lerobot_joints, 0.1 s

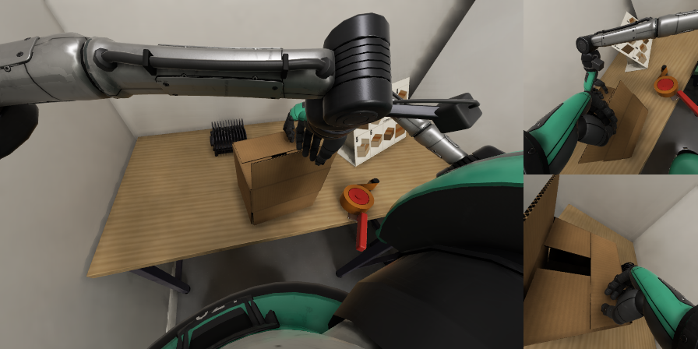R joints 30 62 -19 96 93 -77 -45, 471 -324 1038, 1 1 -100, 52 86 1, 15, tips 15 31 125, 21 62 126, 4 61 125, -13 61 121, -28 63 109. L joints 106 -8 -86 104 68 -80 77, 272 -236 1155, 1 0 -100, -79 62 0, 0, tips 16 -45 120, 21 -56 124, 4 -56 123, -12 -61 122, -28 -62 109. Torso joints 355. Base. Camera 84 -29 1409, 59 -26 -76, -39 -92 1
{"right_j1.pos": 30.0, "right_j2.pos": 62.3, "right_j3.pos": -18.7, "right_j4.pos": 95.7, "right_j5.pos": 92.6, "right_j6.pos": -76.6, "right_j7.pos": -44.8, "right_grip.pos": 16, "right_thumb_x.pos": 15.0, "right_thumb_y.pos": 31.0, "right_thumb_z.pos": 124.6, "right_index_x.pos": 21.1, "right_index_y.pos": 61.9, "right_index_z.pos": 126.0, "right_middle_x.pos": 4.1, "right_middle_y.pos": 60.6, "right_middle_z.pos": 125.4, "right_ring_x.pos": -12.7, "right_ring_y.pos": 60.6, "right_ring_z.pos": 121.5, "right_little_x.pos": -27.7, "right_little_y.pos": 62.6, "right_little_z.pos": 109.3, "left_j1.pos": 105.8, "left_j2.pos": -7.7, "left_j3.pos": -86.0, "left_j4.pos": 104.0, "left_j5.pos": 67.7, "left_j6.pos": -79.7, "left_j7.pos": 77.5, "left_grip.pos": 0, "left_thumb_x.pos": 16.0, "left_thumb_y.pos": -45.4, "left_thumb_z.pos": 120.4, "left_index_x.pos": 21.2, "left_index_y.pos": -55.8, "left_index_z.pos": 123.5, "left_middle_x.pos": 4.1, "left_middle_y.pos": -55.9, "left_middle_z.pos": 123.4, "left_ring_x.pos": -12.4, "left_ring_y.pos": -60.7, "left_ring_z.pos": 121.6, "left_little_x.pos": -27.9, "left_little_y.pos": -62.5, "left_little_z.pos": 109.4, "t1.pos": 355.1, "forward.pos": 0.0, "left.pos": 0.0, "turn_left.pos": 0.0}

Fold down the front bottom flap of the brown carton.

{"right_j1.pos": 31.6, "right_j2.pos": 60.3, "right_j3.pos": -20.3, "right_j4.pos": 92.4, "right_j5.pos": 92.6, "right_j6.pos": -78.6, "right_j7.pos": -49.6, "right_grip.pos": 16, "right_thumb_x.pos": 11.0, "right_thumb_y.pos": 29.5, "right_thumb_z.pos": 125.3, "right_index_x.pos": 21.2, "right_index_y.pos": 60.4, "right_index_z.pos": 125.9, "right_middle_x.pos": 4.0, "right_middle_y.pos": 60.5, "right_middle_z.pos": 125.1, "right_ring_x.pos": -12.7, "right_ring_y.pos": 60.5, "right_ring_z.pos": 121.5, "right_little_x.pos": -27.7, "right_little_y.pos": 62.6, "right_little_z.pos": 109.4, "left_j1.pos": 103.0, "left_j2.pos": -7.7, "left_j3.pos": -88.5, "left_j4.pos": 104.1, "left_j5.pos": 65.3, "left_j6.pos": -76.0, "left_j7.pos": 75.7, "left_grip.pos": 12, "left_thumb_x.pos": 15.2, "left_thumb_y.pos": -33.5, "left_thumb_z.pos": 124.5, "left_index_x.pos": 20.9, "left_index_y.pos": -60.7, "left_index_z.pos": 125.4, "left_middle_x.pos": 4.1, "left_middle_y.pos": -60.2, "left_middle_z.pos": 125.8, "left_ring_x.pos": -12.4, "left_ring_y.pos": -61.0, "left_ring_z.pos": 121.7, "left_little_x.pos": -27.8, "left_little_y.pos": -62.4, "left_little_z.pos": 109.4, "t1.pos": 355.7, "forward.pos": -0.1, "left.pos": 0.0, "turn_left.pos": 0.0}
